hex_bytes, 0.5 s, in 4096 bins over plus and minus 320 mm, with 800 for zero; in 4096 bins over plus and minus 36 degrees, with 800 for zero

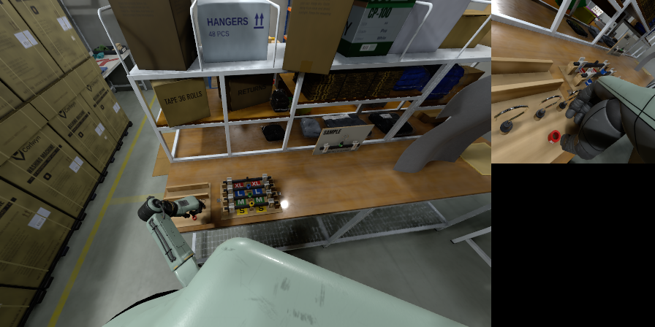R -276 824 386, 1 100 0, 75 -1 67, 30, tips 20 32 148, 31 80 150, 8 81 150, -13 48 79. Base. Head -69 49. Camera 911, 0 75 66, 100 0 0

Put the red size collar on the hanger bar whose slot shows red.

8297CF8A7801811834BD7800800800800800800800800800800800800800800800800800
